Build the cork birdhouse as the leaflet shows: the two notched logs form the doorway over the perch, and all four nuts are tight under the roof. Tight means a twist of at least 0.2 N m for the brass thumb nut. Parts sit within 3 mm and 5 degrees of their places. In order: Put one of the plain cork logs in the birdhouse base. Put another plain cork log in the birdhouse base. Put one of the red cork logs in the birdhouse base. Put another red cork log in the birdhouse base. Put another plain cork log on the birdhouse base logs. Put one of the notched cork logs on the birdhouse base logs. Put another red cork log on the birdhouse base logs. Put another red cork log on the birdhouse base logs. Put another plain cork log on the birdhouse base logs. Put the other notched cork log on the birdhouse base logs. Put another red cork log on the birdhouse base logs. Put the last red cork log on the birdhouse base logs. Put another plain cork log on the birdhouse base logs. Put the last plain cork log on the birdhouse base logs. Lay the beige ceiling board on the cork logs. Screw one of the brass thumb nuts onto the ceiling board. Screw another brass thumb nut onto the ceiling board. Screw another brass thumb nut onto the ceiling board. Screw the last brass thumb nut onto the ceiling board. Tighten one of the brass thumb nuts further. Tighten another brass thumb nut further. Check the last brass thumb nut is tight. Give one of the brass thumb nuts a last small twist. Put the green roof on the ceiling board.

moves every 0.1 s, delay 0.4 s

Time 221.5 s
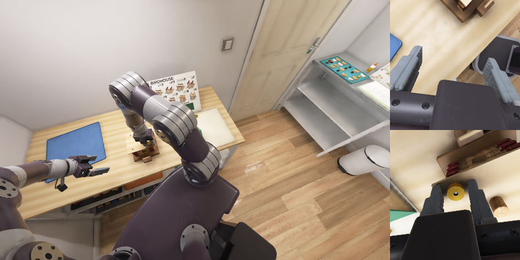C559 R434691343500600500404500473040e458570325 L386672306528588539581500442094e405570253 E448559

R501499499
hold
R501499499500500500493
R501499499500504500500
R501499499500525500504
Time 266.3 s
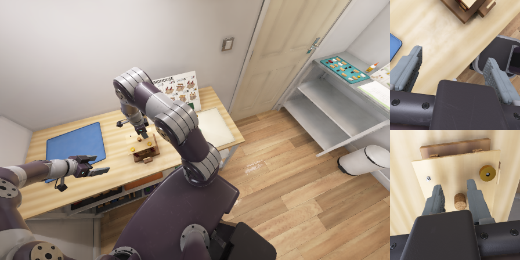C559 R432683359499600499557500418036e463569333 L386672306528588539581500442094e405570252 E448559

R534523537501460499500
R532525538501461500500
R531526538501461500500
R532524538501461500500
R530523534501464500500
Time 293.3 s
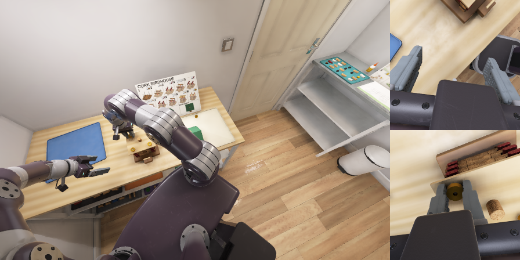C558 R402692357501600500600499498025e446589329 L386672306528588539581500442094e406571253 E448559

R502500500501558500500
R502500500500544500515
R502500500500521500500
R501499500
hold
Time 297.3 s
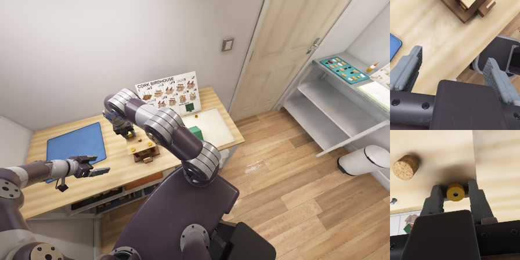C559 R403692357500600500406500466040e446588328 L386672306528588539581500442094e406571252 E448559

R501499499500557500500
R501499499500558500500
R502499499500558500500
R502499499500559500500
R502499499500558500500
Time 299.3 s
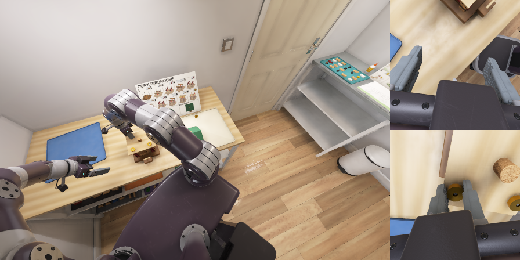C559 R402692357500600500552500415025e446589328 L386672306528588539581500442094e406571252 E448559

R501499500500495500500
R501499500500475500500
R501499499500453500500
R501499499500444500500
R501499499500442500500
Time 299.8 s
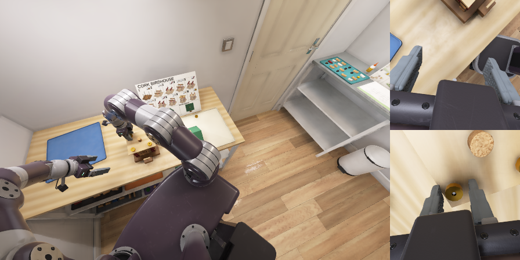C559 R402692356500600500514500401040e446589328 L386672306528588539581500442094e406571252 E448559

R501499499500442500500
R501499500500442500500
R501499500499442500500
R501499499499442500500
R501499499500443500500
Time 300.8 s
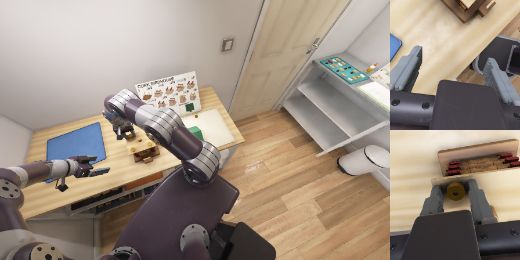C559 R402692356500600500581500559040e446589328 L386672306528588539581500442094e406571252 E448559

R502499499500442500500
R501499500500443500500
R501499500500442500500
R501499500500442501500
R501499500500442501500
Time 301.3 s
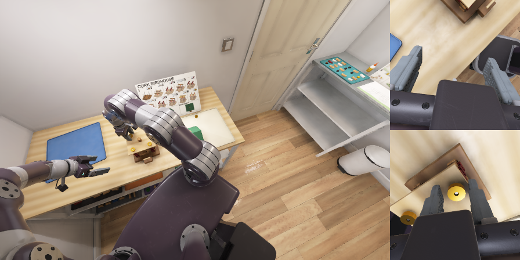C559 R403692356500600500482500598040e446588328 L386672306528588539581500442094e406571252 E448559

R501499500500446500500
R501499500500467500500
hold
R501499499501499500500
hold
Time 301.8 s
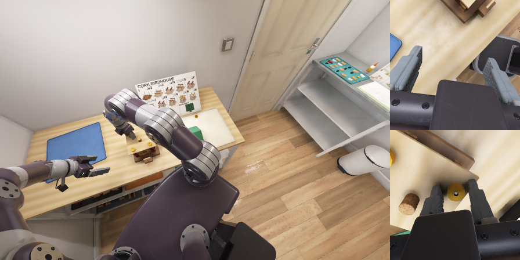C559 R403692357500600500404500527040e446589329 L386672306528588539581500442094e406571252 E448559

hold
R500498499500500500480
R500497499500504500500
R500498498500525500500
R501499498500547501500
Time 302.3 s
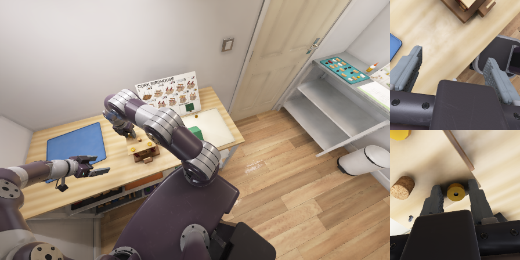C559 R403692357500600500400500508040e446588328 L386672306528588539581500442094e406571252 E448559

R502500499500556501500
R502500499500558500500
R502500499499558499500
R502500498499558500500
R502499498500558500493
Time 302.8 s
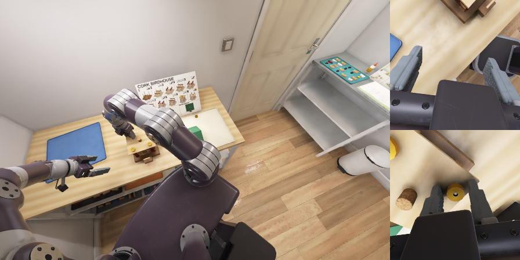C559 R402692356500600500410499544038e446588328 L386672306528588539581500442094e406571252 E448559

R502499498500558500504
R502499498499559500500
R502499498499558500500
R502499498499558499500
R502499498499558500500
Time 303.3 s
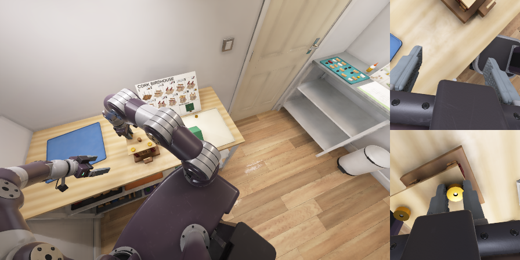C559 R402692356500600501512499599025e447588328 L386672306528588539581500442094e406571252 E448559

R502499498500558500500
R502499498500557500500
R501499498500558500500
R501500497500559500500
R501499498500557500500
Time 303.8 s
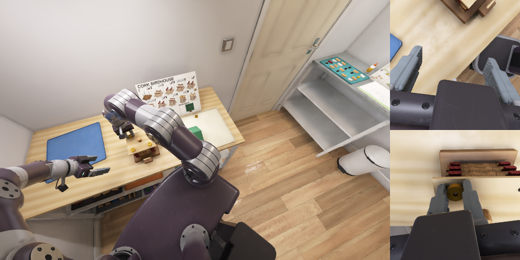C559 R402692357500600500595500531025e446588328 L386672306528588539581500442094e406571252 E448559

R501499498500558500500
R501499498500558500500
R500499498500554501490
R500499498500533501500
R500499499500514500500
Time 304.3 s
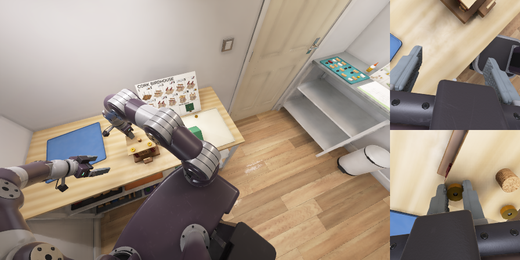C559 R402692356500600500570500428025e446588328 L386672306528588539581500442094e406571252 E448559

R500499499500517500500
R500499498500529500500
R500499499500535500500
R500499499500533501500
R500499499500521501500
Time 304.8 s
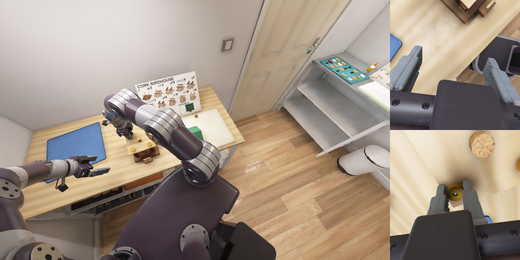C559 R402692356500600500508500400025e446588328 L386672306528588539581500442094e406571252 E448559

hold
hold
hold
R500499499500500500516
hold
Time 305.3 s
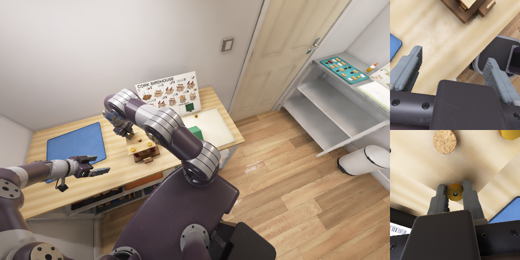C559 R402692356500600500459500409025e446588328 L386672306528588539581500442094e406571252 E448559

hold
hold
R502499499500486500500
R502499499500463500500
R501500500500447500500
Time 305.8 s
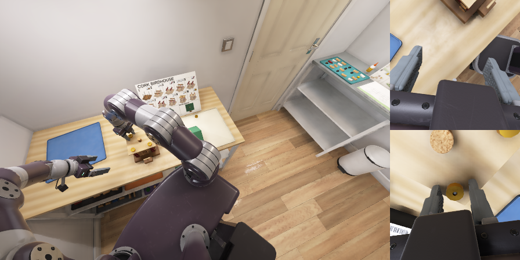C559 R402692356500600500459500409041e446588328 L386672306528588539581500442094e406571252 E448559

R501500500500442500500
R501499499500442500500
R501498499500442500500
R501499499500442500500
R501500499499442500500
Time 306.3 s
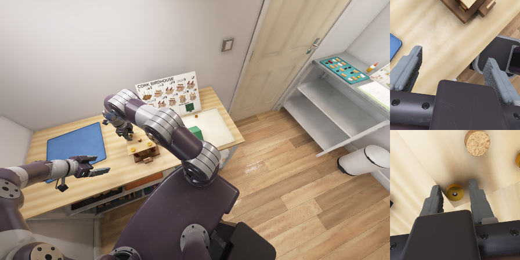C559 R402693356500600500529500404041e446589328 L386672306528588539581500442094e406571252 E448559

R502500499499442500500
R502499499500442500500
R501498499500442500500
R501498499500442500500
R501499499500442500500
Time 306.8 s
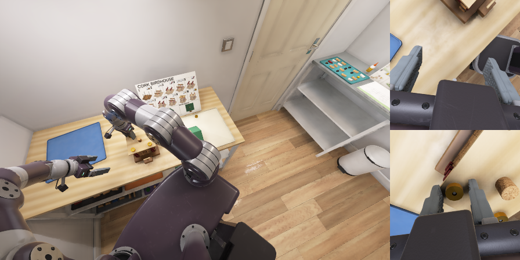C559 R403693356500600500599500484041e446589328 L386672306528588539581500442094e406571252 E448559

R501499499500443500500
R501499500500442500500
R501499500500442500500
R501499500500456500480
R501499499500480500500
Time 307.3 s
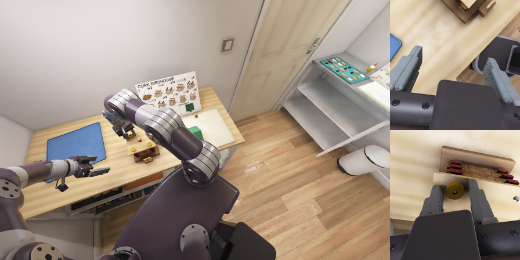C559 R403692356500600500557500582041e446588328 L386672306528588539581500442094e406571252 E448559

hold
R501499499500500500492
R501499499500513500500
R501499499500537500500
R501499499500554500504
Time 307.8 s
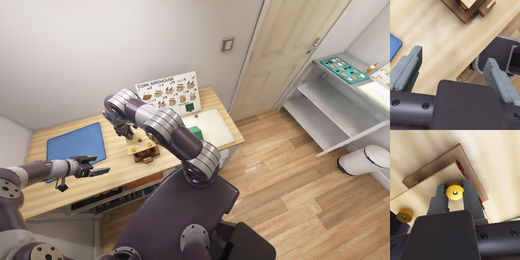C559 R403692356500600500497500600025e446588328 L386672306528588539581500442094e406571252 E448559

R502499499500558500500
R502499499500557500500
R502499500500558500500
R502499500500558500500
R502498500500558500500
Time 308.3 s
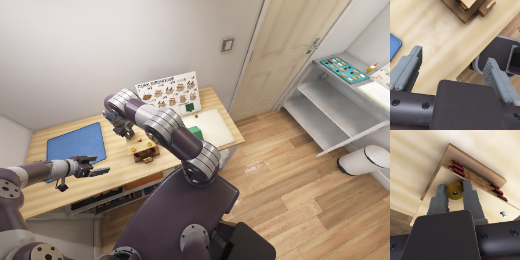C559 R403692356500600500563500577025e447588328 L386672306528588539581500442094e406571252 E448559

R502498500500558500500
R502499499500559500500
R502499499500559500500
R502498498500558500500
R502498498500558500500
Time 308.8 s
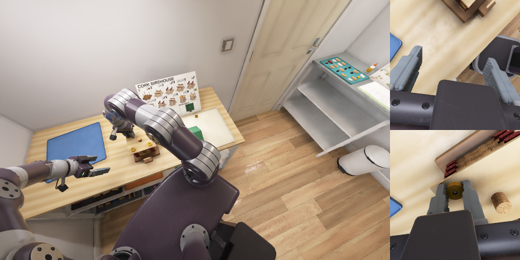C559 R403692356500600500597500477025e447588328 L386672306528588539581500442094e406571252 E448559

R503499498500559500500
R503500498499546500490
R503500498499522499500
R503500497500513499500
R503499497500524499500
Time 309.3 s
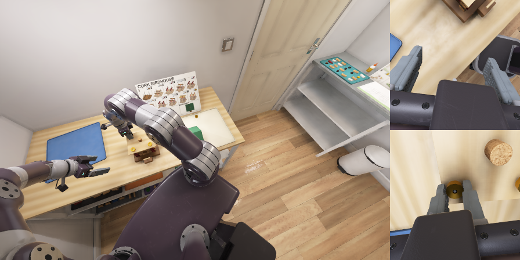C559 R402692357499600500522501402025e447588328 L386672306528588539581500442094e406571252 E448559

R503499497499527500500
R502500497499518500500
R503500497499510499500
R503500497500508499500
R502500497500508500500
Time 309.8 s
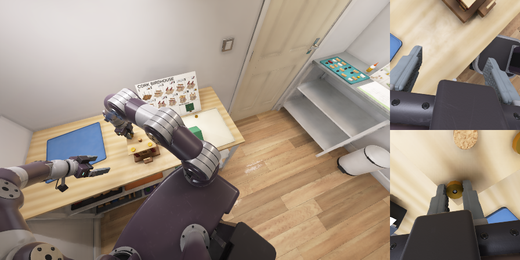C559 R403692357499600500477500403025e447588328 L386672306528588539581500442094e406571252 E448559

R500499499499508500500
R500499499499508500500
R502499497499506500500
hold
R503499497499502500500
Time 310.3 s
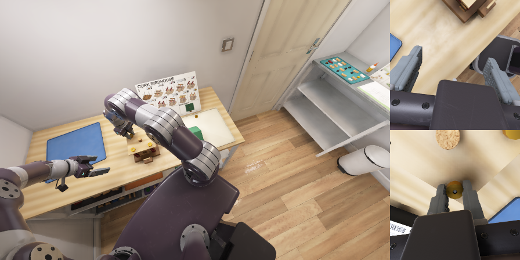C559 R402692357500600500461500408025e447588328 L386672306528588539581500442094e406571252 E448559

hold
hold
R502499497500500500515
hold
hold
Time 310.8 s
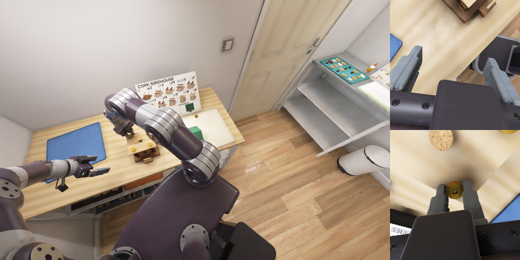C559 R403692357499600499456499410025e447588328 L386672306528588539581500442094e406571252 E448559

hold
R503498501499498500500
R512489505500491500500
R524480511500483500500
R536484518500477500500
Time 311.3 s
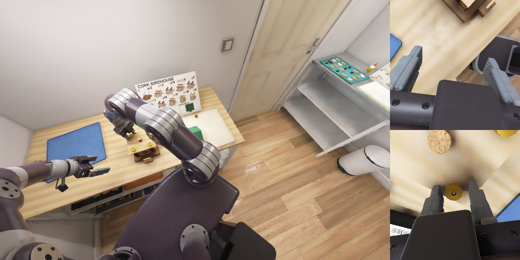C558 R403692357499600500455499410040e447588329 L386672306528588539581500442094e406571253 E448559

R545494523500472500496
R548499526501470499500
R547501528501469499500
R546503528500469499500
R546505528500470499500
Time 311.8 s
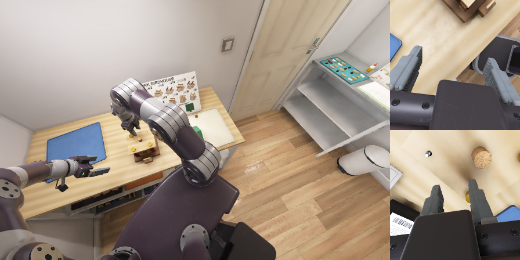C558 R417687365499600499489499401039e455579334 L386672306528588539581500442094e406571253 E448559

R547508526501470500500
R547510524501470500500
R547511524501470499500
R547512524501470499500
R547512525501469499500
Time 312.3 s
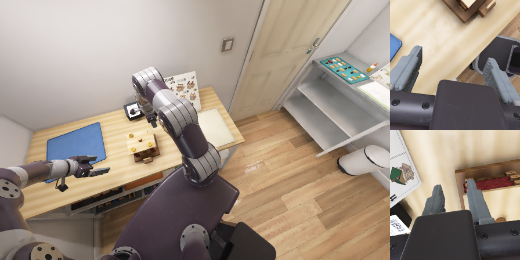C559 R443689380499600499546500411036e469578344 L386672306528588539581500442094e406571252 E448559

R546512525501470499500
R547512525501470499500
R549512524500470499500
R548512525501470500500
R546512525501469500500
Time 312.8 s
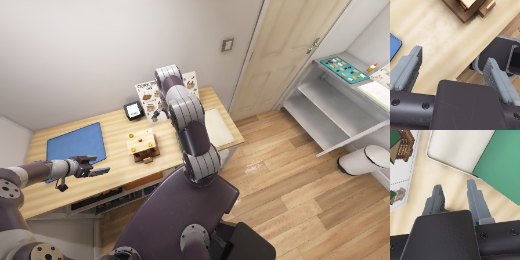C559 R468696394500600500587500451036e483583354 L386672306528588539581500442094e405571252 E448559

R546512525501470499500
R546513525501471499500
R540514521501474499500
R532514516501479499500
R519513510501487499500
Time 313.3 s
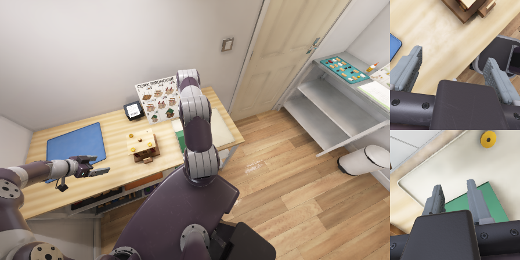C559 R494704408499600500600501507036e500594362 L386672306528588539581500442094e405571252 E448559

R508512504501495500500
R502507501
hold
R500499499501499499500
hold
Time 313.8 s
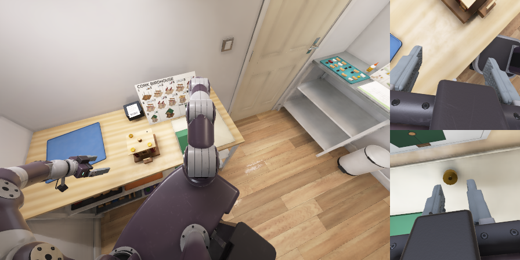C559 R508712416500600500592501538036e508606365 L385672306528588539581500442094e405571252 E448559

hold
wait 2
R500498498
hold
R500498498
hold
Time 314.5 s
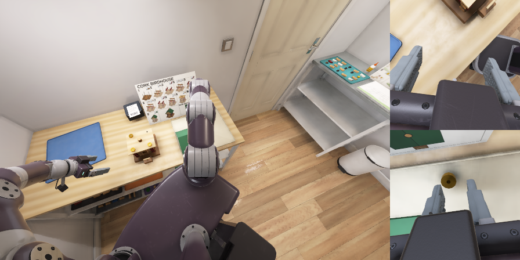C559 R508713416500600500592500539036e508607365 L385672306528588539581500442094e405571252 E448559

hold
R495498498500501501500
R491499498
R494502498
R499505497
R501508498
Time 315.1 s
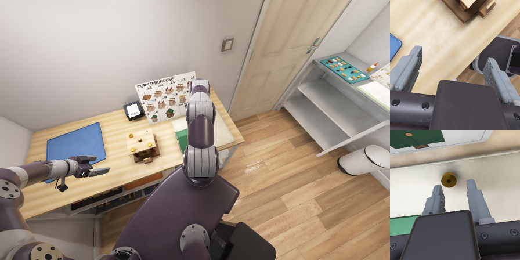C559 R508712416500600500592500539036e508606365 L385672306528588539581500442094e405571252 E448559

R501510498
R500511498
R500510499
R500507500
R500504499
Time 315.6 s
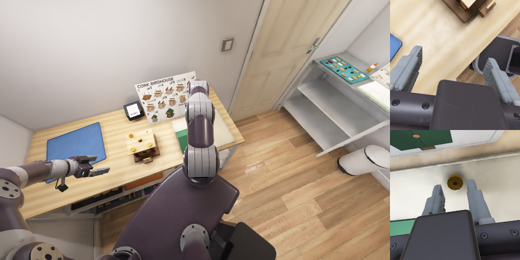C559 R506716415500600500592500538036e507610365 L386672306528588539581500442094e405571252 E448559

R500501499
R500500499500500500464
hold
hold
hold
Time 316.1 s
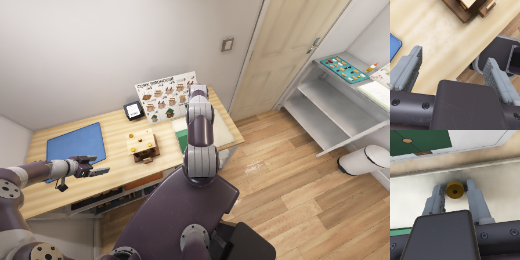C559 R506720415500600500592500538036e507614365 L386672306528588539581500442094e405571252 E448559

R500497498
R497488497501497500500
R492478495501492500500
R481475487500480500500
R469478478499469500500
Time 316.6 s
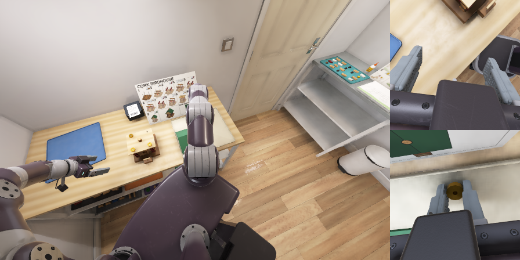C559 R506720415500600500592500538025e507614365 L385672306528588539581500442094e405571252 E448559

R463479474499462500500
R461481472499458500500
R461480471499457500500
R461479472499458500500
R461478472499457500500
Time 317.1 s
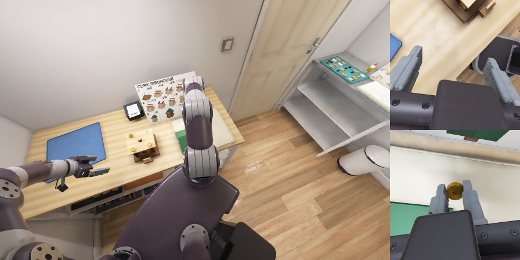C559 R493709408500600501567500574025e499598363 L385672306528588539581500442094e405571252 E448559

R462479472499457500500
R462479472499457501500
R461479473499457501500
R459480473499457500500
R458481473500458500500
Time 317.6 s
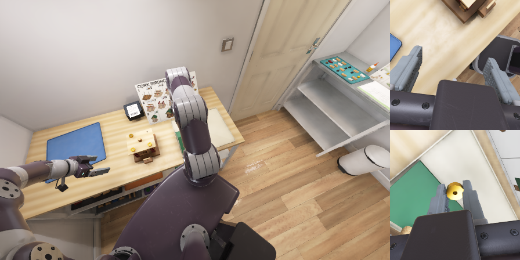C559 R472698393500600500490500600025e485584354 L386672306528588539581500442094e405571252 E448559

R458481473500458501500
R457482474499457501500
R457480475499456500500
R459480477499458500500
R463483478499462501500
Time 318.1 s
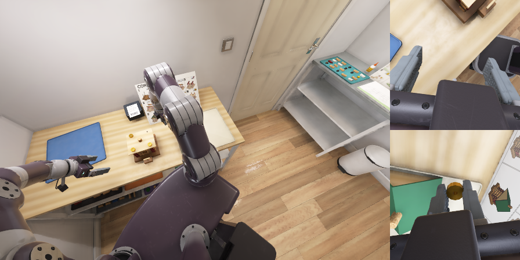C559 R449688379500600500421500561025e472574343 L386672306528588539581500442094e405571252 E448559

R471489480499468501500
R482497487500479501500
R491504493500490500500
R497505497
hold
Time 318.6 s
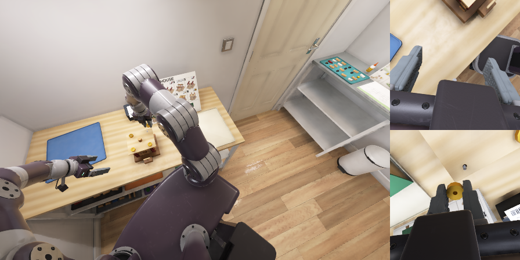C559 R429679367501600500400501491025e463570334 L386672306528588539581500442094e406571252 E448559

R501499499500500501500
hold
hold
R500504499
R500509499
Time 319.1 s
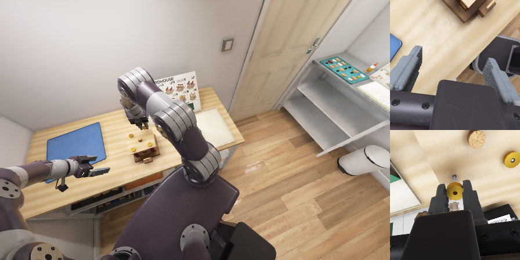C559 R426681365500600499402500482025e461572333 L386672306528588539581500442094e406571252 E448559

R501511499
R502512500
R502510501
R502508500
R501505500
